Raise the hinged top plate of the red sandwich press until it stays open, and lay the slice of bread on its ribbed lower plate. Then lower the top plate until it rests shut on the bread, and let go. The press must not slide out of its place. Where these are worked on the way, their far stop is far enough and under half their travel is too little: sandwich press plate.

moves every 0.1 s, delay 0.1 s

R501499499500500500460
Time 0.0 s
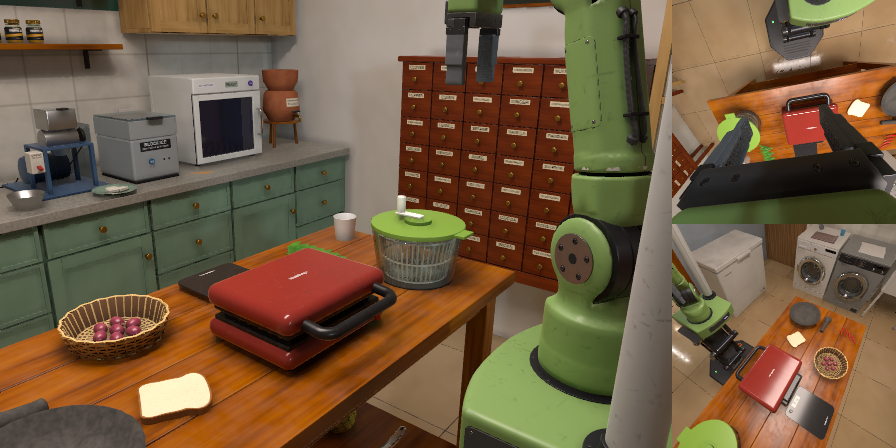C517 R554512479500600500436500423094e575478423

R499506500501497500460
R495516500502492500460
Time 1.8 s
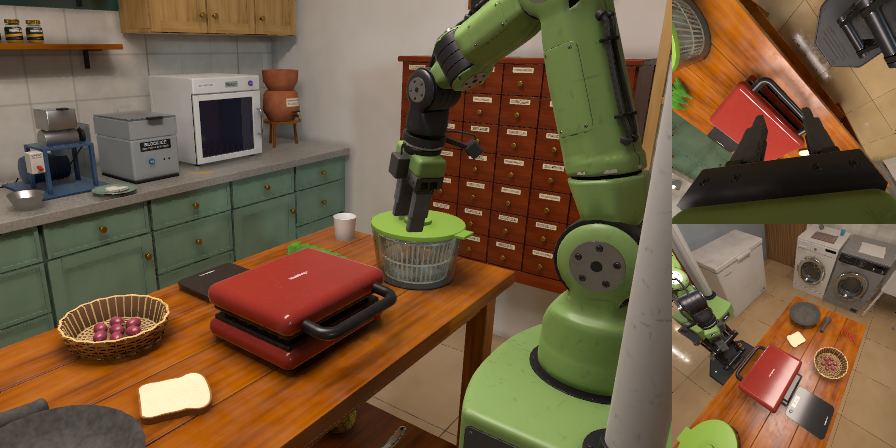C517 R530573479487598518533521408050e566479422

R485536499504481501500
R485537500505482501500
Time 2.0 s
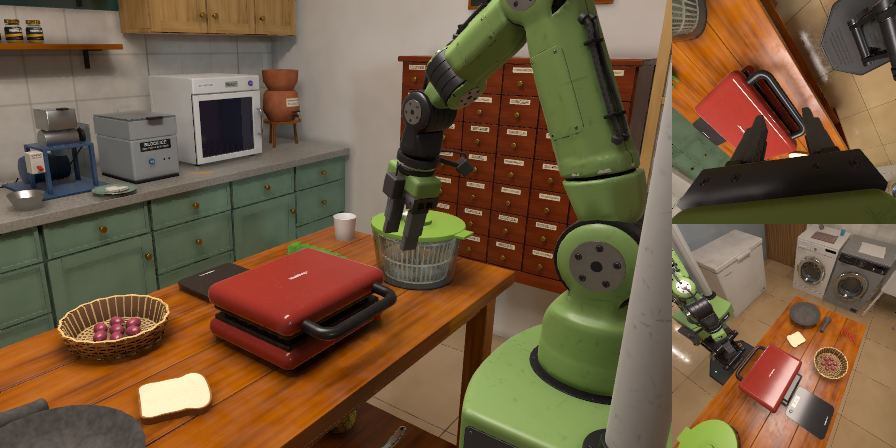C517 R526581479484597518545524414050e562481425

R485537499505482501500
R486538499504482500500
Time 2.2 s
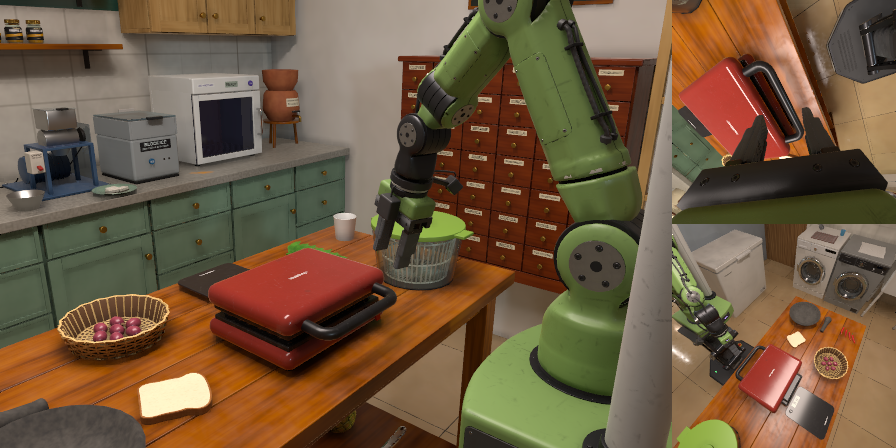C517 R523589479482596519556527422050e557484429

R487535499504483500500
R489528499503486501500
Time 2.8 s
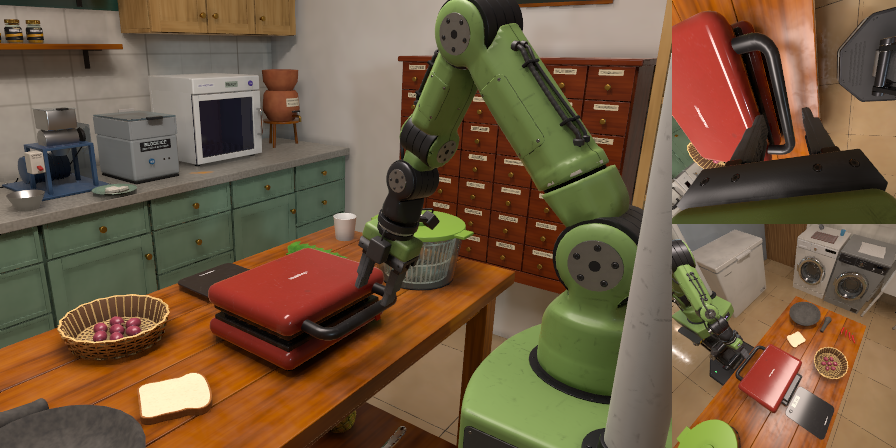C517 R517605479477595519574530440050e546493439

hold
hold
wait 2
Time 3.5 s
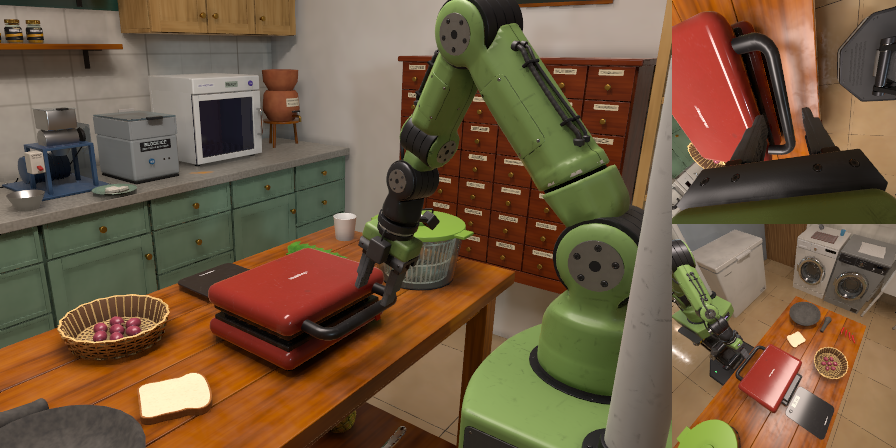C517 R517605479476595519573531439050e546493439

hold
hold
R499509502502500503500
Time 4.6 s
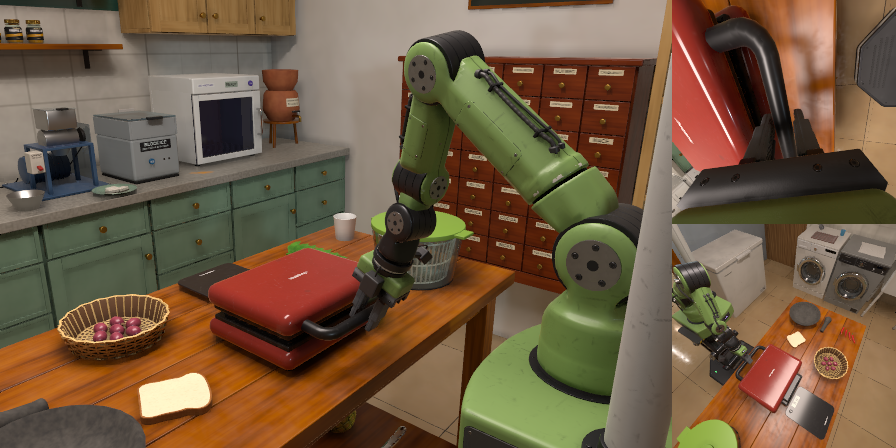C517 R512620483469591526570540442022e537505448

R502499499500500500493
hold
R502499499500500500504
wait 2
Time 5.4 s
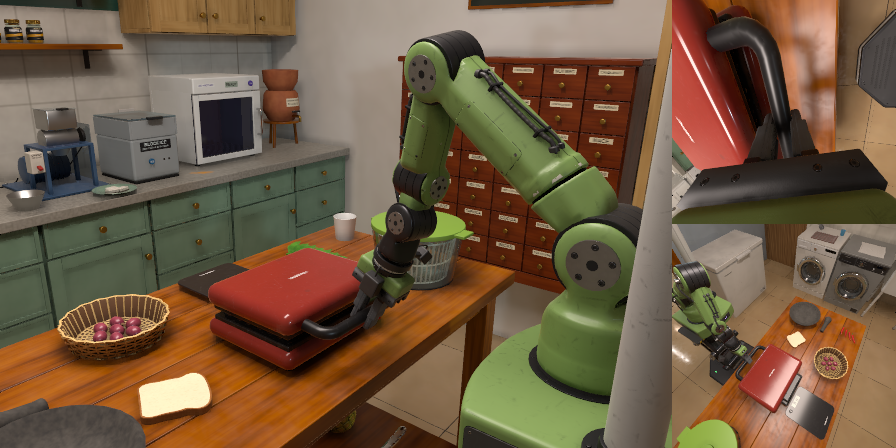C517 R512619483469591526571540442022e538504448

R491445508505501507500
R487443512508501510500
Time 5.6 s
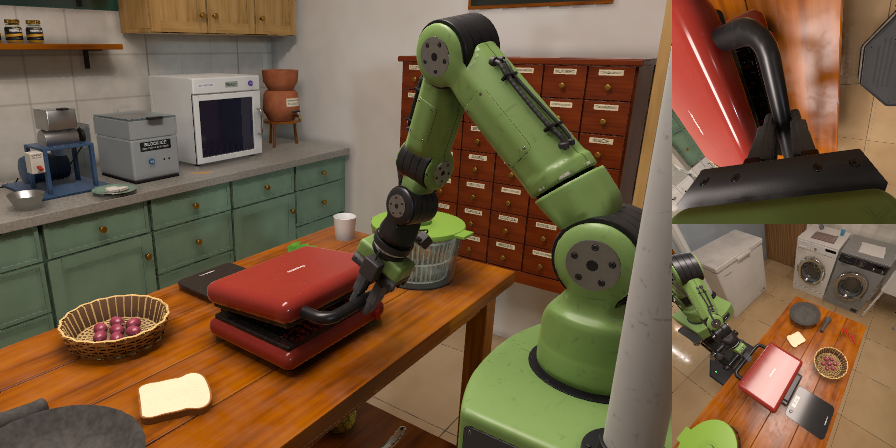C517 R511610483466590527570543443022e543498444

R483445515511501514500
R479446519513501515506
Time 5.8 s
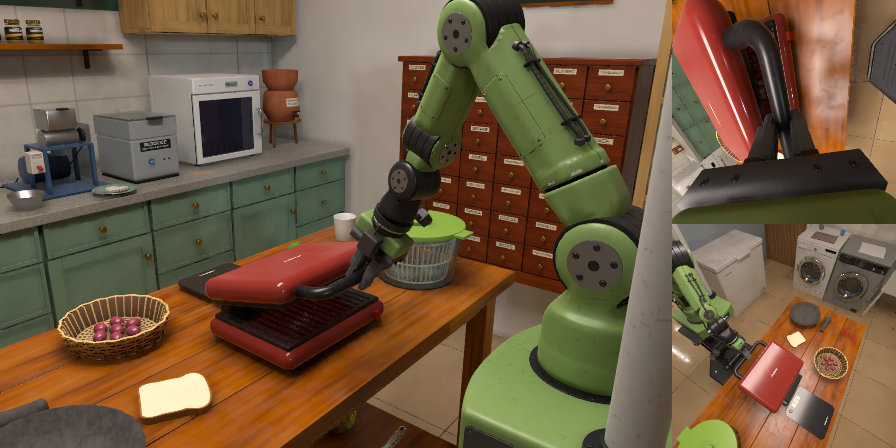C517 R509598485461587531567550445022e548491439

R475448522514501516492
R472451524514500516506
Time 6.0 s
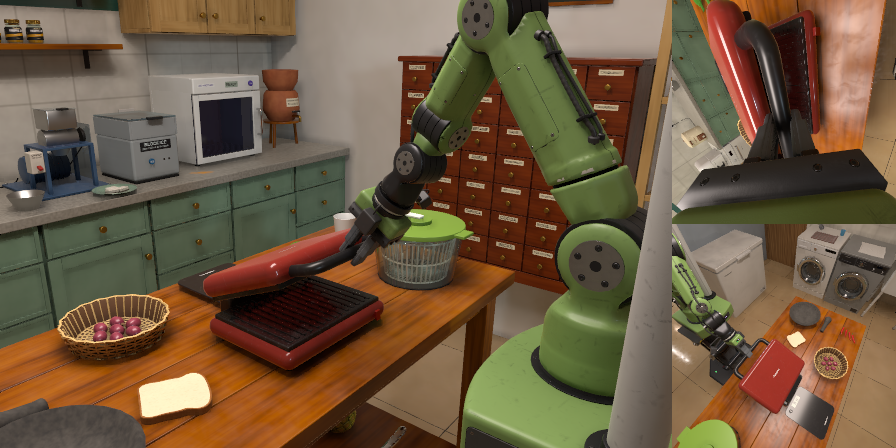C517 R505587488453579538561561450022e552487435

R470454526513500516504
R468456528513500516500
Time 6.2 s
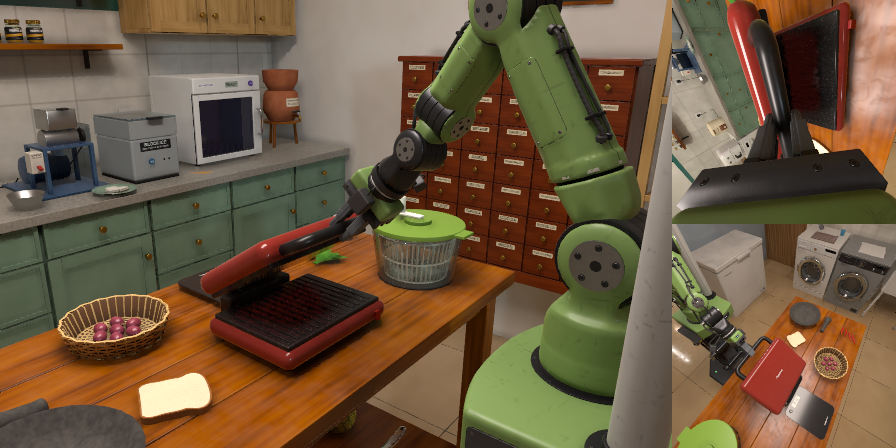C517 R500577493445570546554572456022e555486433

R467459529512500515500
R465462530510500512500
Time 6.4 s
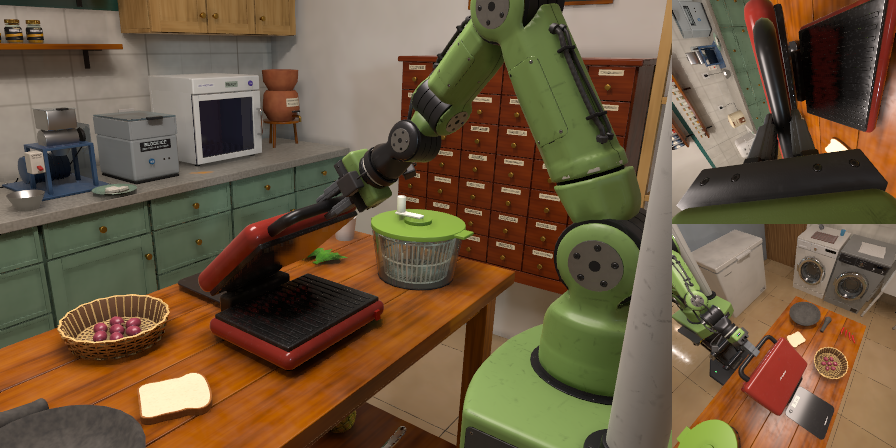C517 R493568498437558552545581463022e555486433

R464466531508500509506
R462470532507500508504
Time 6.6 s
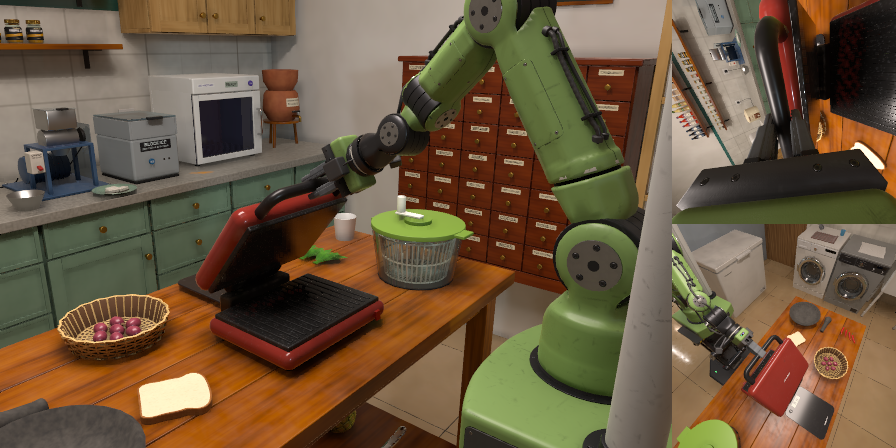C517 R485560505433549555538587469022e553487434

R461474533506500508500
R460478534507500508500
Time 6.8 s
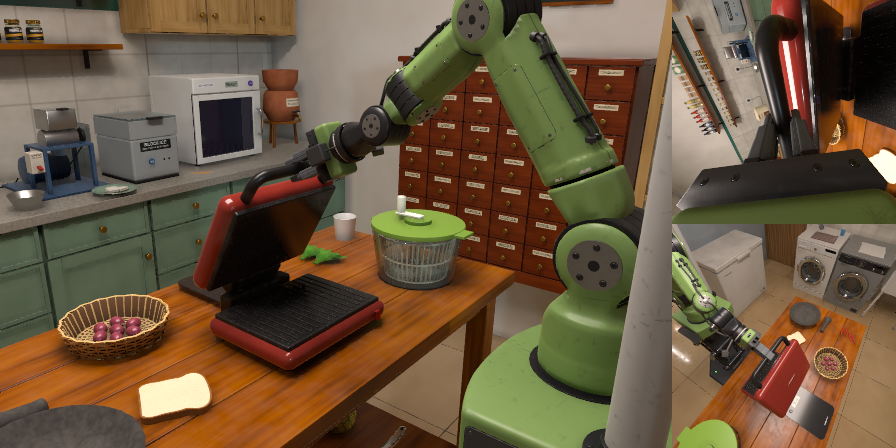C517 R477553512430543558533590473022e549490437

R460483534507500507500
R459487535506500507506
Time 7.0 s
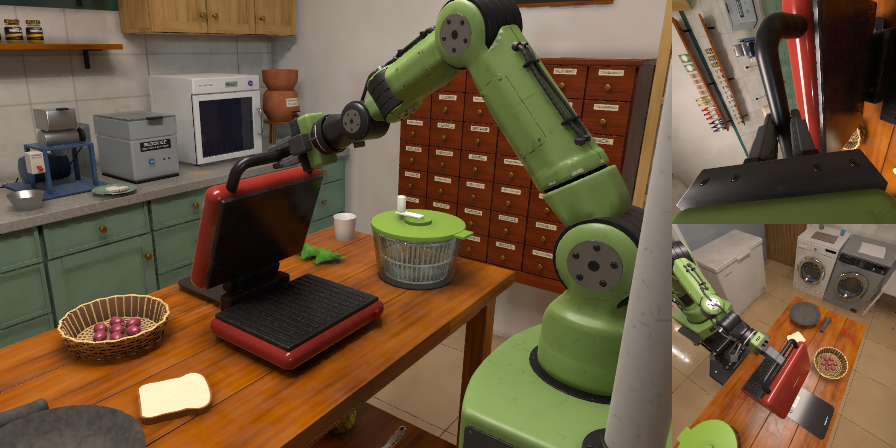C517 R468549519428537559528593476022e545494441

R459491535506499507500
R462496532506499507500
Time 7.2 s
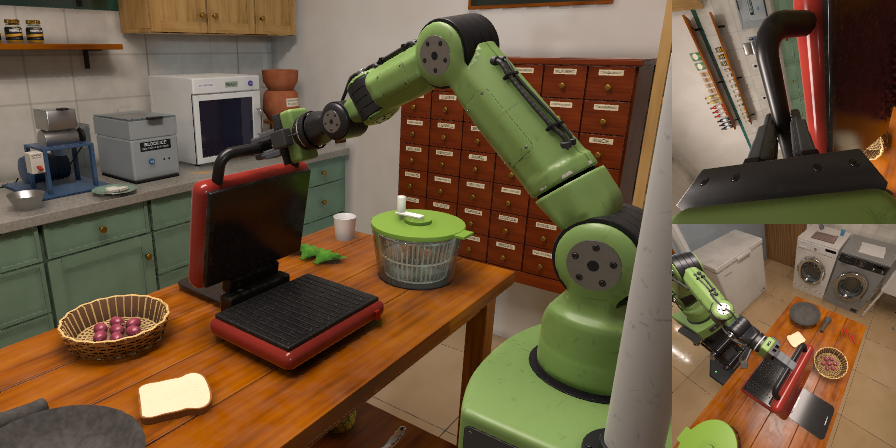C517 R458546527427531561524595480022e539501446

R467499528506499507504
R475500522505500505500
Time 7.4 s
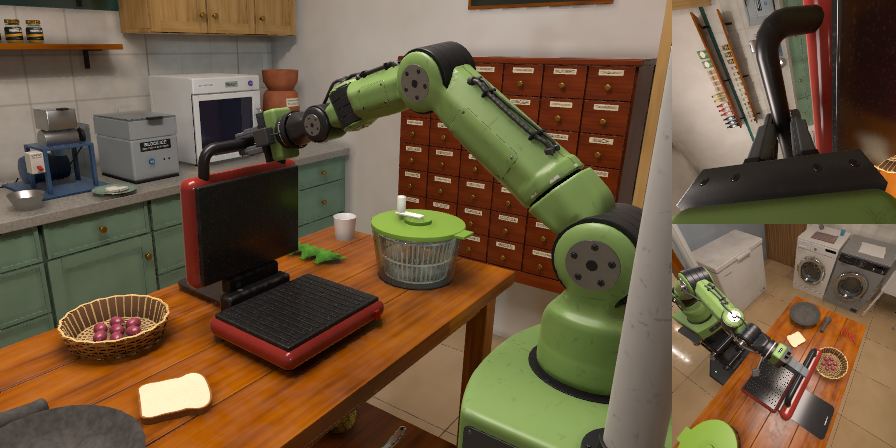C517 R449546534426526561520597483022e534511451

R483500515504500504528
R492499508503500503500
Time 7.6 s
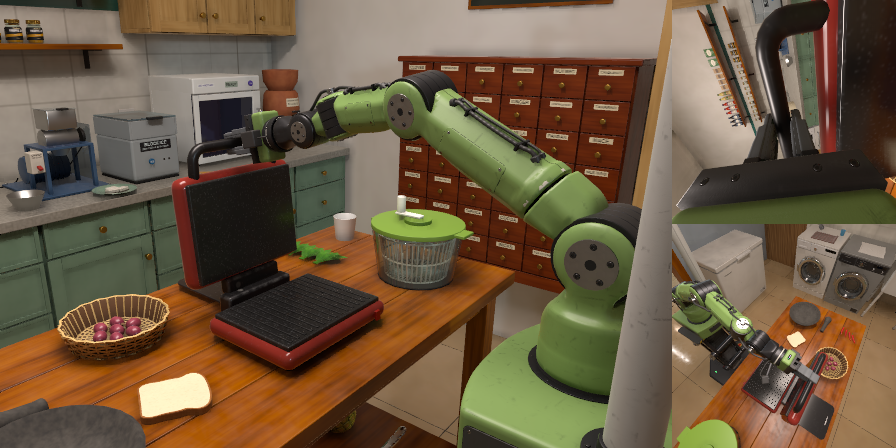C517 R443547540425521562516598486022e531520456

hold
hold
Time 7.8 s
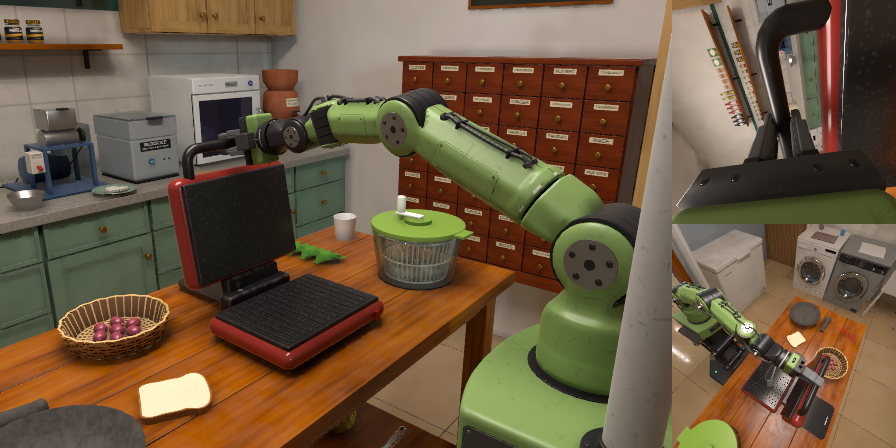C517 R440547542424519563514598488027e529525458

R502500499
hold
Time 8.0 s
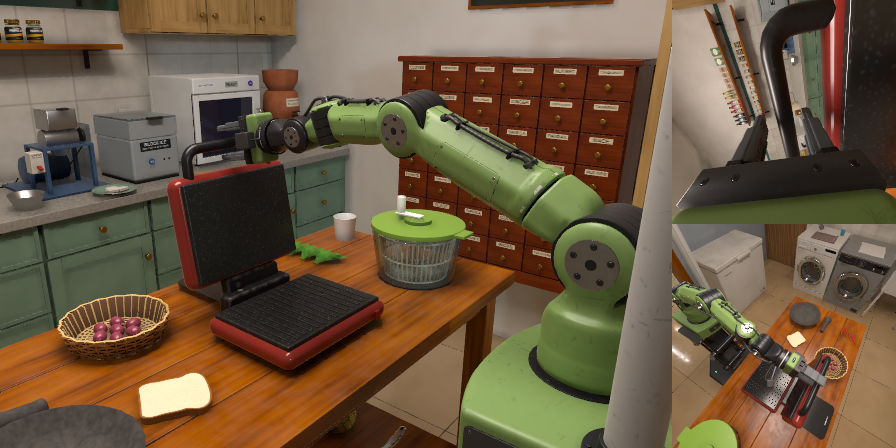C517 R441546541424518563514598488050e529525458

hold
hold
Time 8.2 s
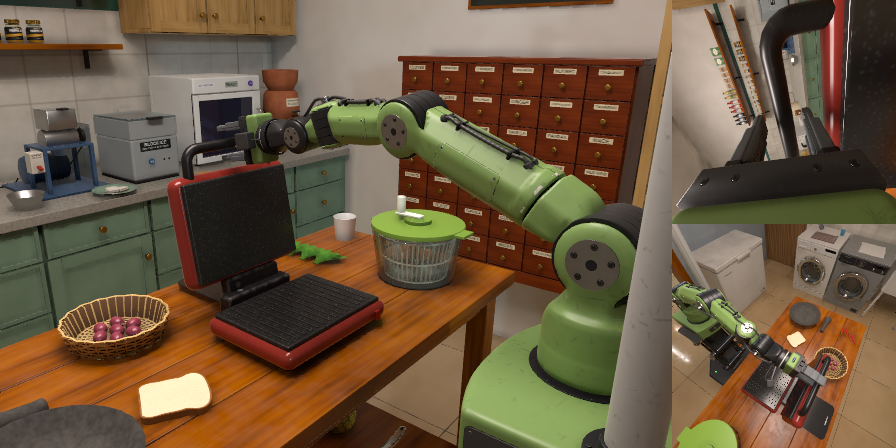C517 R441547542424518563514598489050e529526458

hold
hold
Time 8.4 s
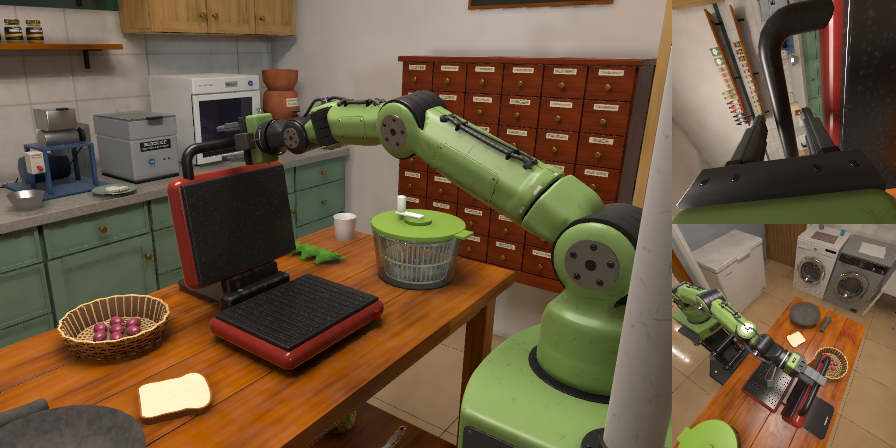C517 R441547542424518563514598489050e529526458

hold
R502499499
hold
R502498499
hold
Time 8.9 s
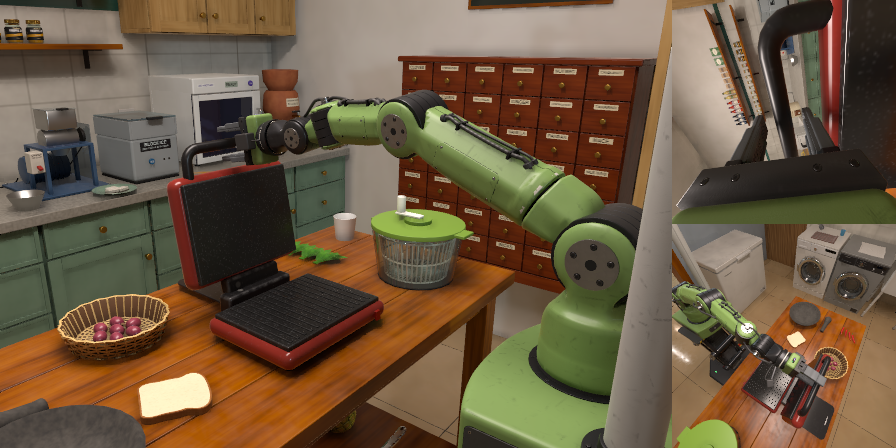C517 R441547541424518563514598489050e529525458

hold
R512496491498501500500
R523495481495503499500
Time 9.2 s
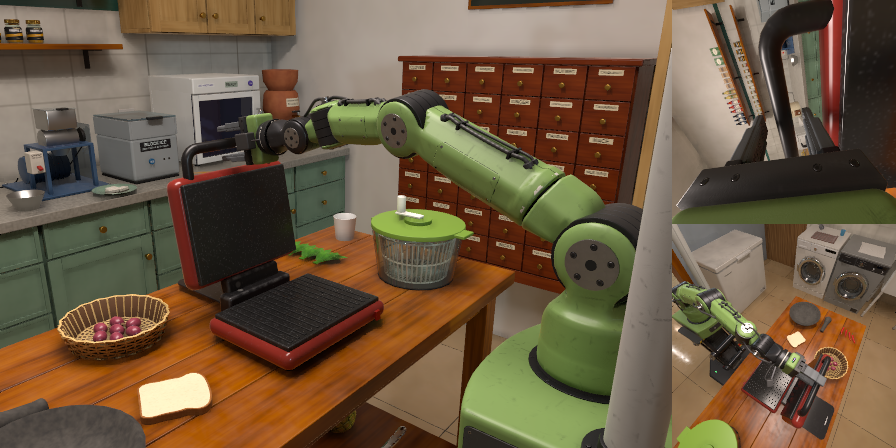C517 R441547541424518563514598489050e529525458

R531496469491505499500
R531503460488506498500
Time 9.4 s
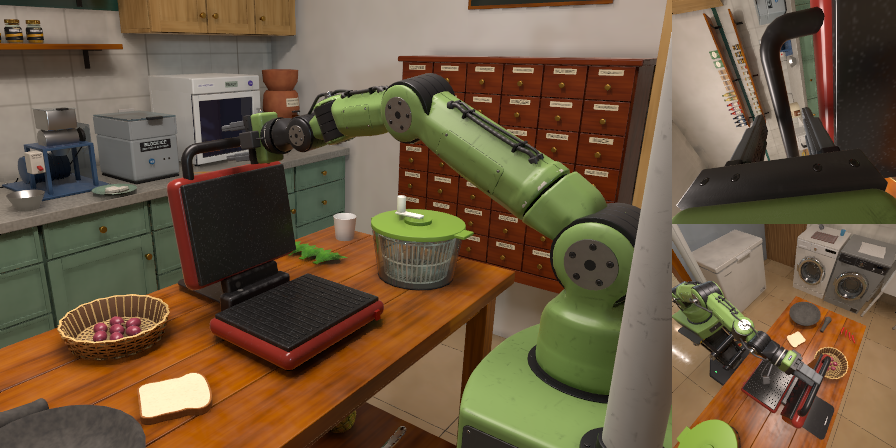C517 R445546538426520564514598485050e531517454

R520514458485507498500
R505525460484508497500
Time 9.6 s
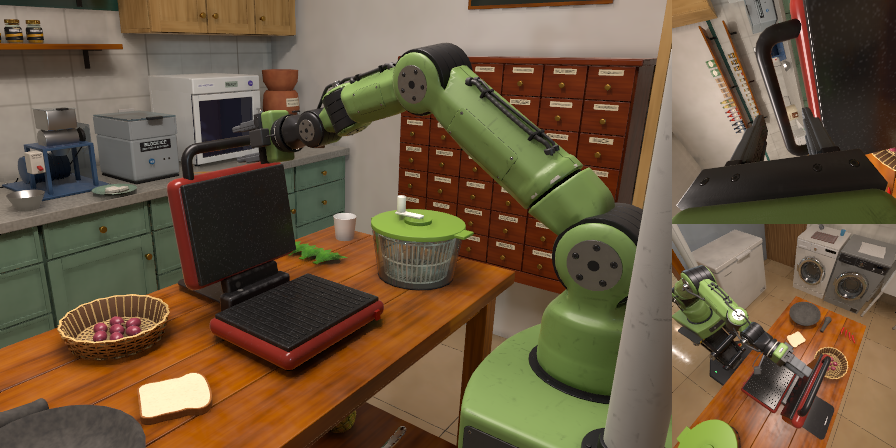C517 R452546530428526565514596476050e535506447

R495532463483509497500
R490535464483509497500
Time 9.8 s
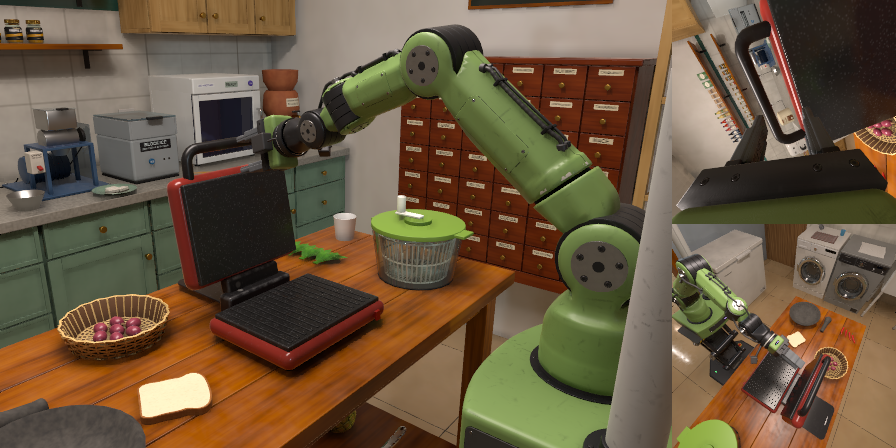C517 R454551521433535565514593465050e535502442

R490534464483509497500
R491533464483509498500
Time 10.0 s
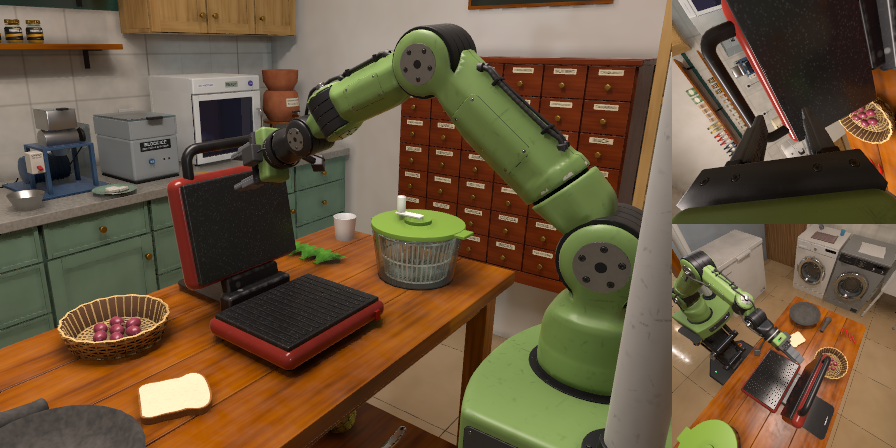C517 R451559514438544564513587453050e532503438

R492532465483509498500
R491531466484509497500
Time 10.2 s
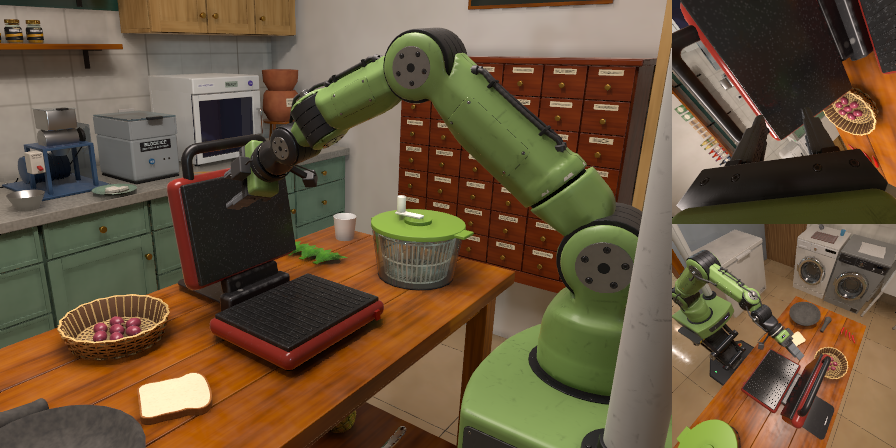C517 R449566506443553562511580441050e529504435

R491531466484509497500
R491531465483509498500
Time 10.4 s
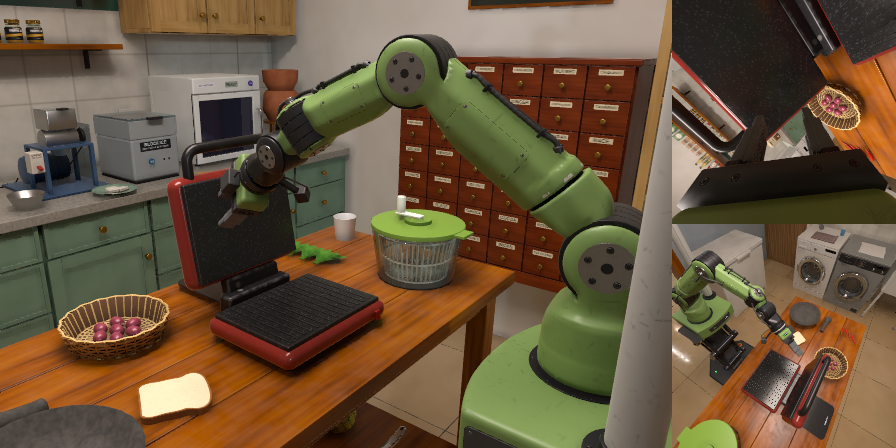C517 R447574499448562559508572431050e525506433

R491531465483509498500
R491530466484508498500
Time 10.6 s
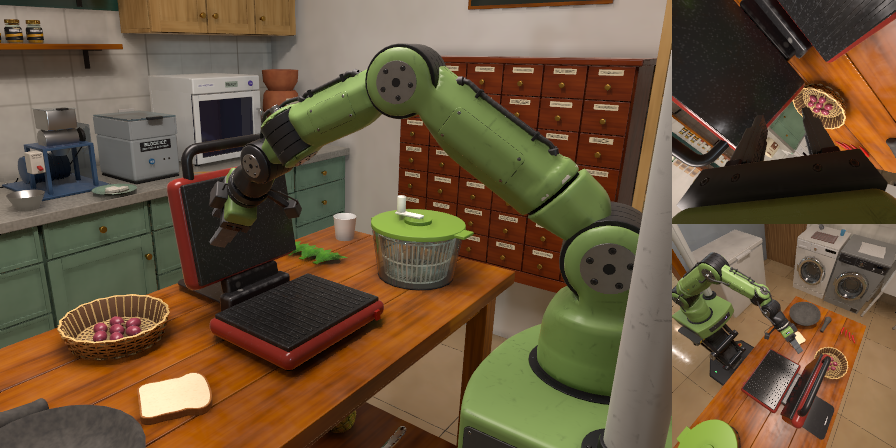C517 R445581491453570554504563422050e522509432

R491530466484508498500
R491530465483509498500
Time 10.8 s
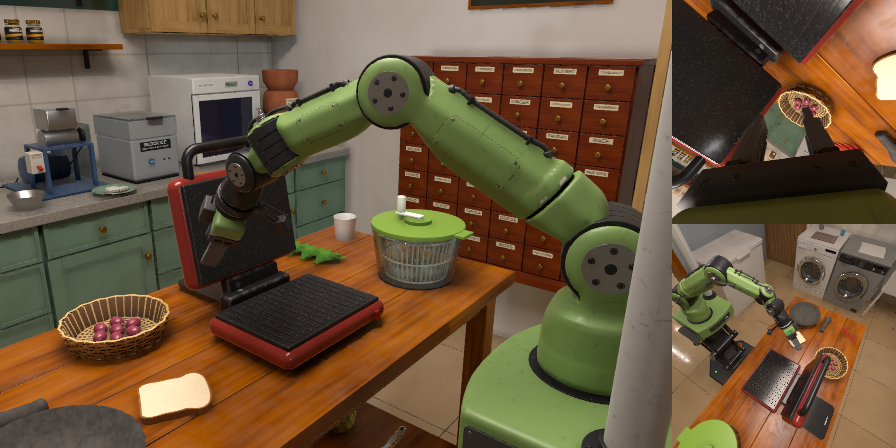C517 R442587484457577548500553415050e519512431

R491531464483509498500
R491531464484508498500
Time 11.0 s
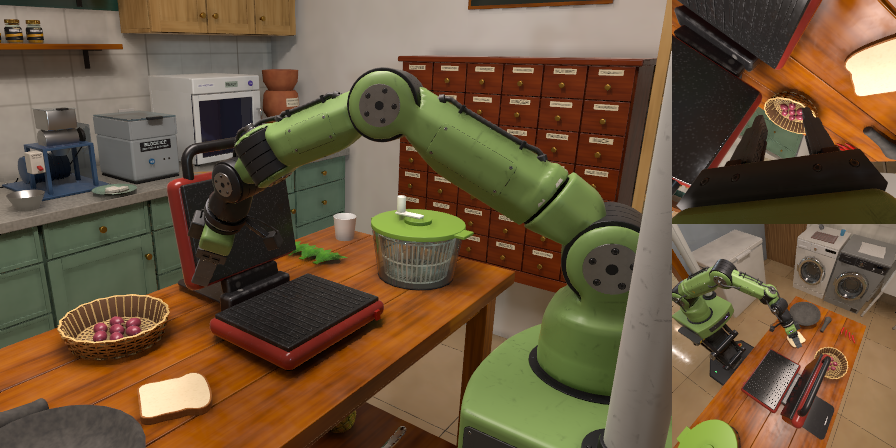C517 R440594476462583541495542409050e516517430

R490530464484508498500
R490530463484508498500
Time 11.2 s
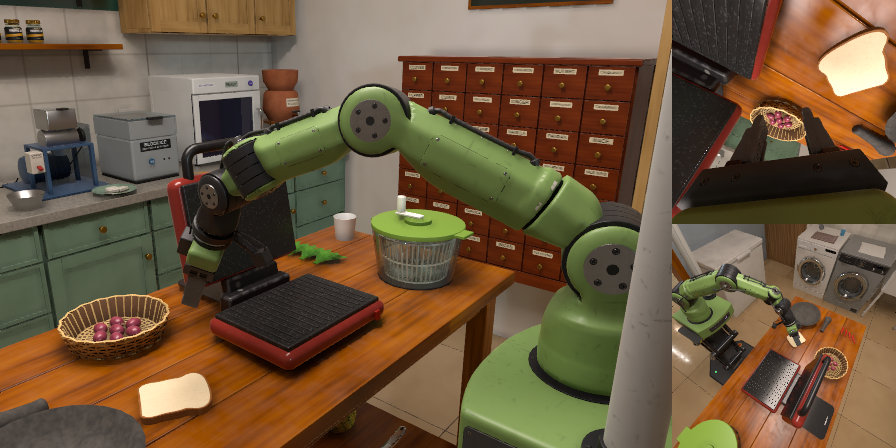C517 R438601468466588533490531406050e513522430

R490531463484508498500
R491530463484508498500
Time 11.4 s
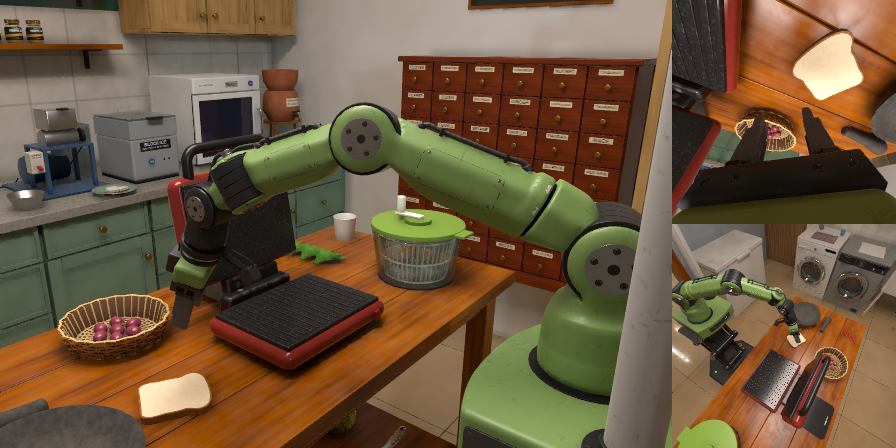C517 R435608460469592524484520403050e510528429

R492524469487507498500
R494518477490505499500
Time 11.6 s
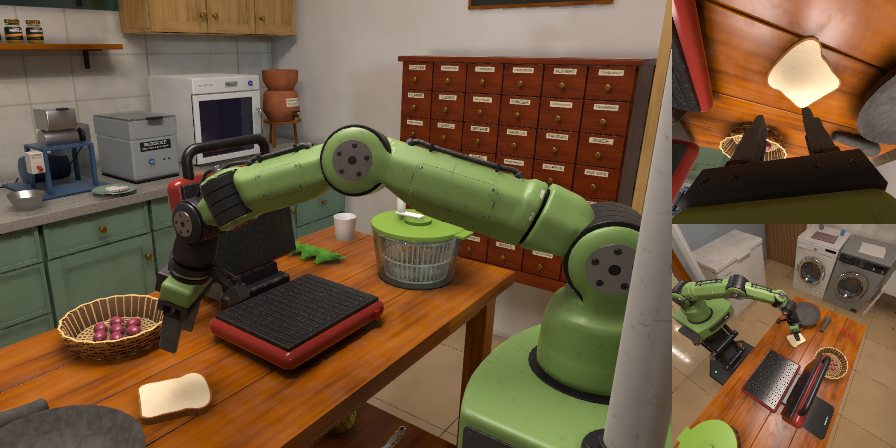C517 R433615452472595515478509403050e507535428

R498509488
hold
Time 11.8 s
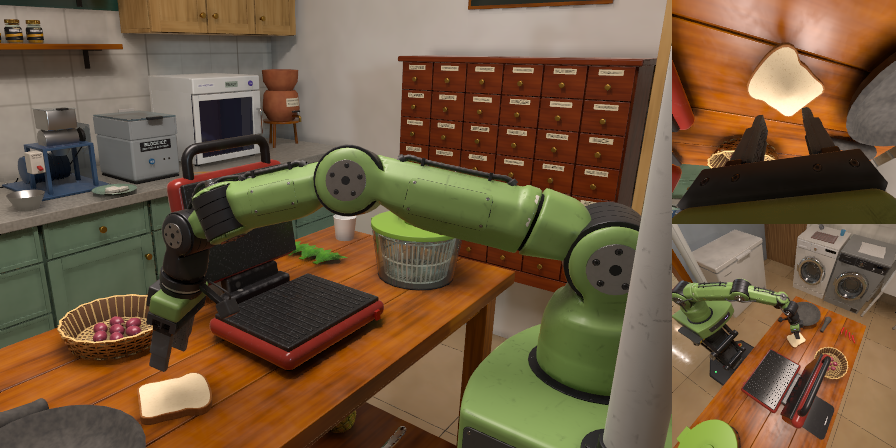C517 R431620447474596509474502403050e506541427

R502498500
hold
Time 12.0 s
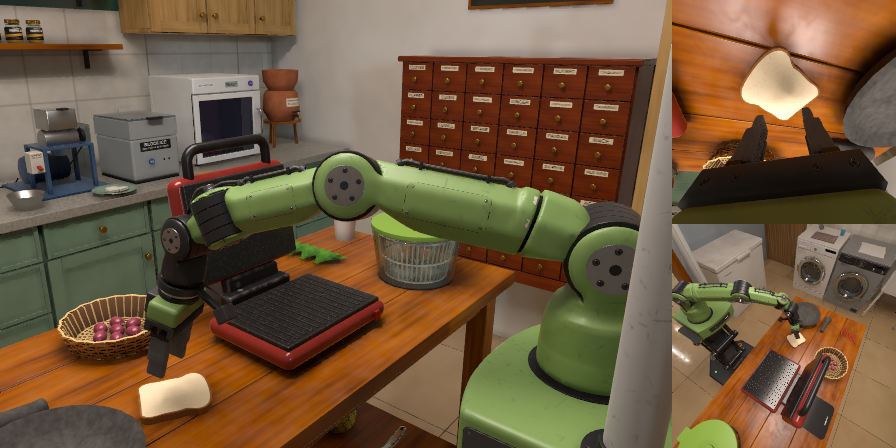C517 R431620446474596508474500404050e506541427

hold
hold
hold
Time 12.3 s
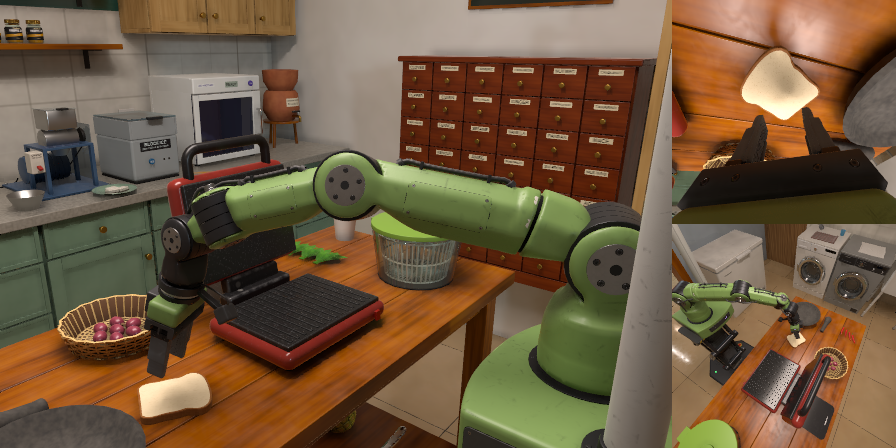C517 R431620446474596508474500403050e506541427

R501498501
hold
hold
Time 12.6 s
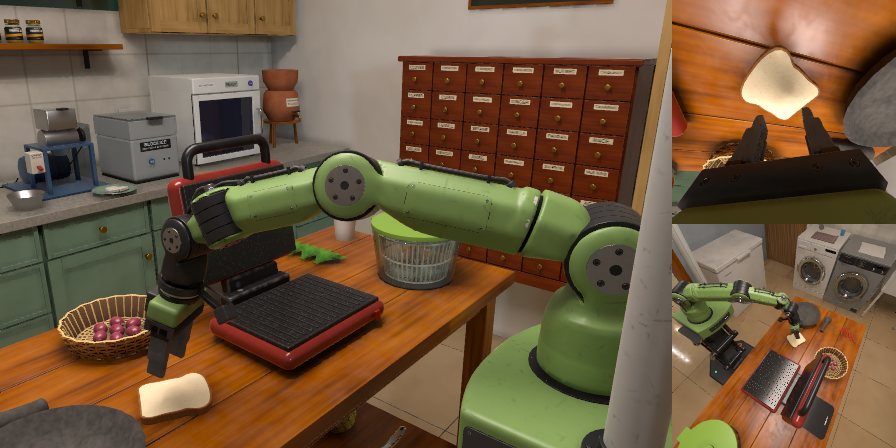C517 R431620446473596508474500404050e506542427

hold
R503509501
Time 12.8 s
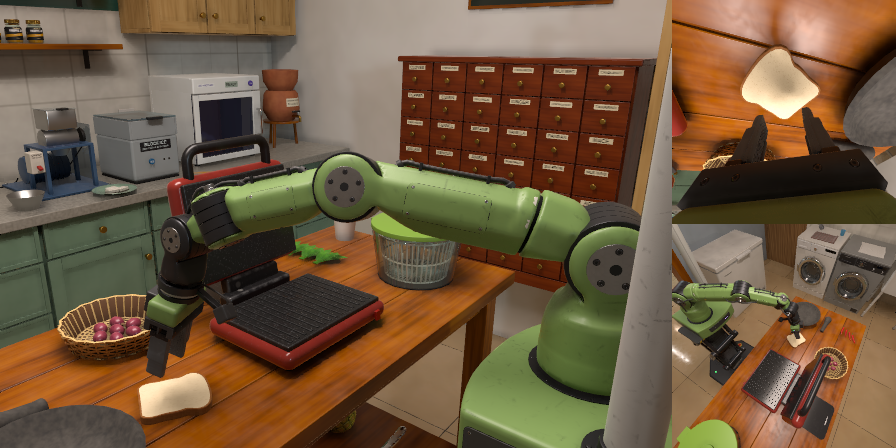C517 R431620446473596508474501403050e505542427

R504519502499501500500
R503523502
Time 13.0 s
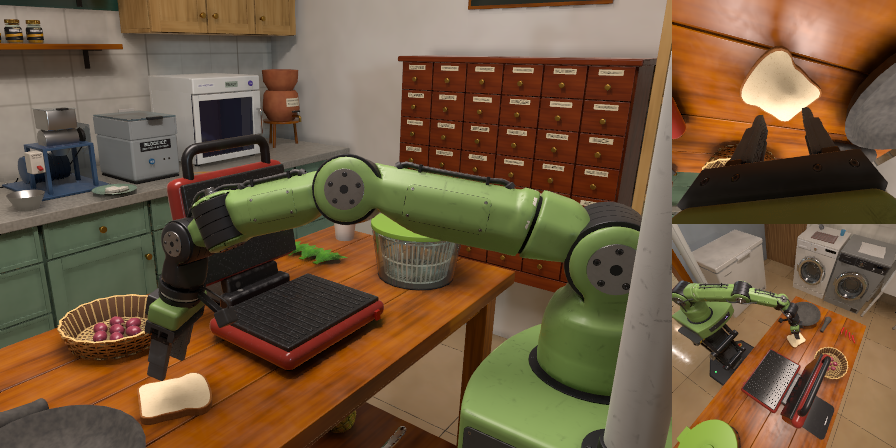C517 R431623446474596508474500404050e505543427

R502521501
R502518500
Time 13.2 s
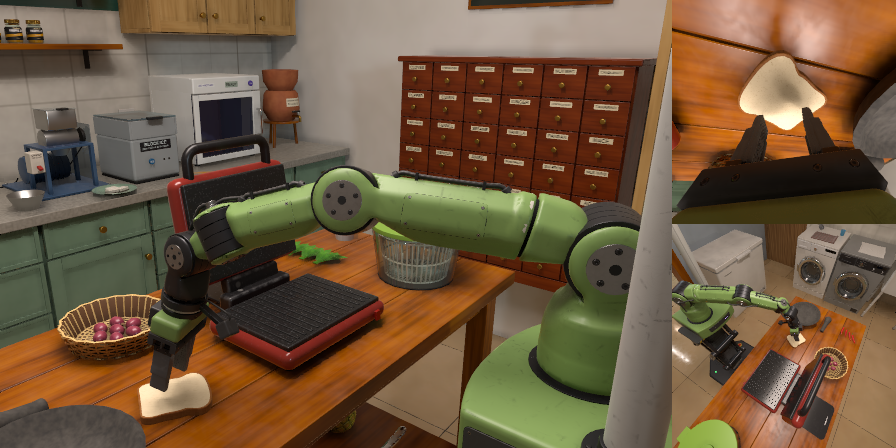C517 R431629447474596507473500404050e505547428

R504515499
R510508498
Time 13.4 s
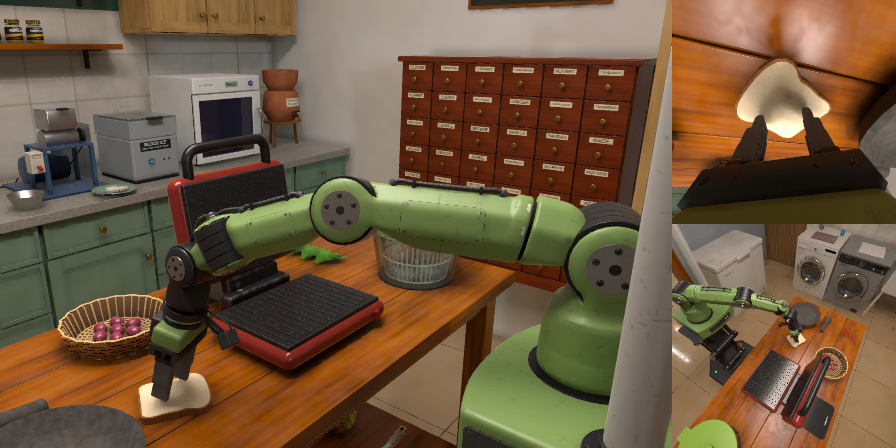C517 R431633447474596507473500404050e505550428

R517501496
R521498495
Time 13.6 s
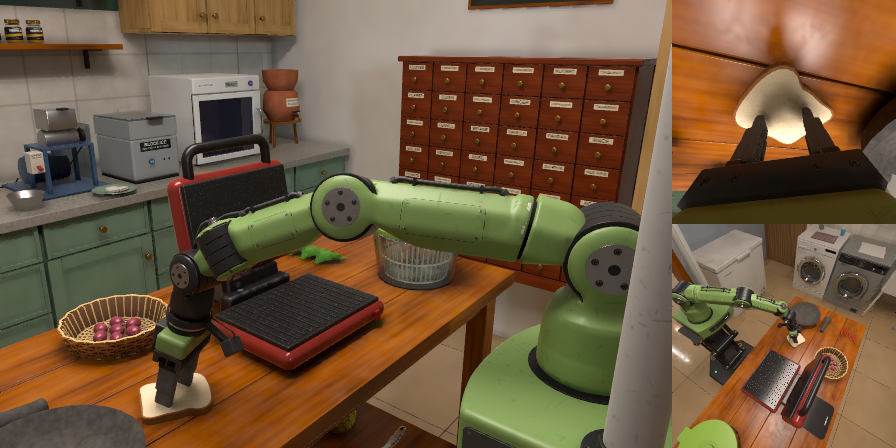C517 R433634446474596507473500404050e505549429

R523498494
R522498494e508482511
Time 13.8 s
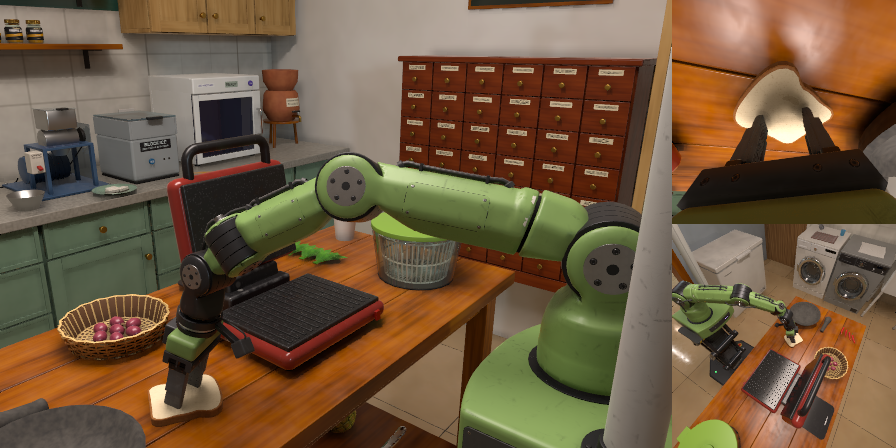C517 R438634445473596507473500404050e506543431

R518497495
R511489498500498499500
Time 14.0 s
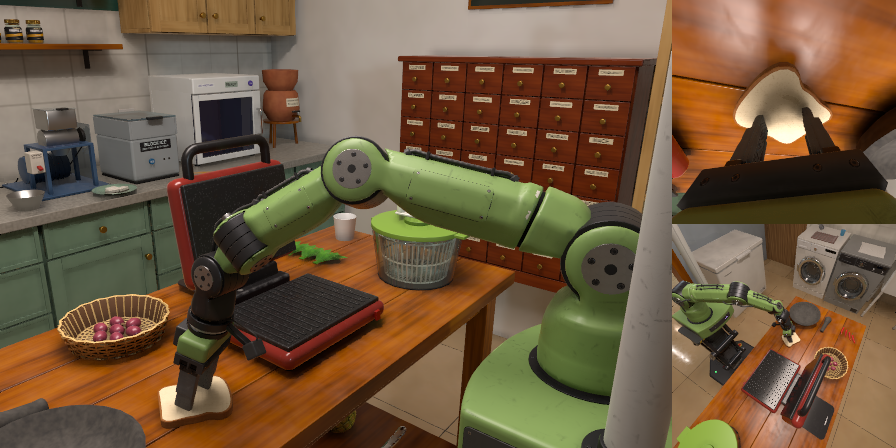C517 R442634444473596507473500404050e508539433

R505482499500496498540
R502481499500491496540
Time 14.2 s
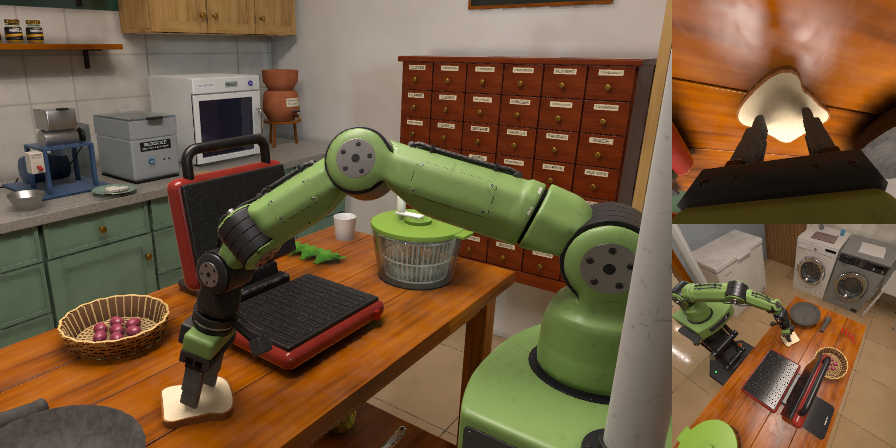C517 R444631443474596507475500403050e509536434

R502485499500487494540
R502489500500485494540
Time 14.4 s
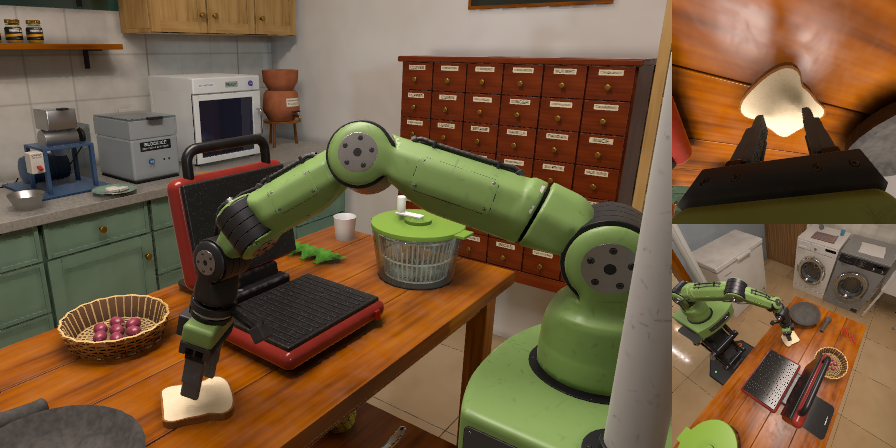C517 R444628443477597505482501402050e510534433

R502491499501485494540
R502493499501485493529
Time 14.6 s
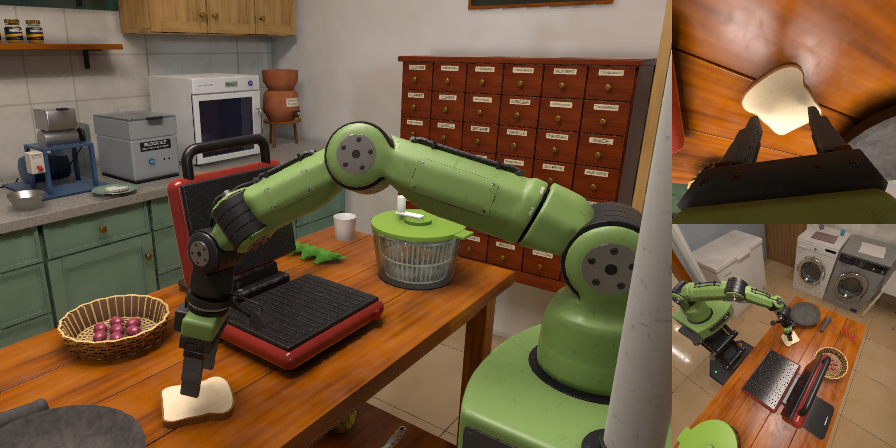C517 R444626443481598503494502400072e509533432

R502493499500485493500
R502493500500485493500
